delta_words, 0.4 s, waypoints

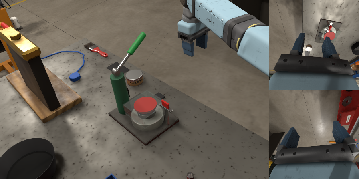R 411 496 1268, 0 100 0, -78 0 -62, 94. L 124 492 827, 1 100 0, -78 1 -62, 50. Camera 817, -9 61 79, 99 15 0

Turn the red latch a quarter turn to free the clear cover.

R right 0 L left 106 down 116 near 26 tipaway 0
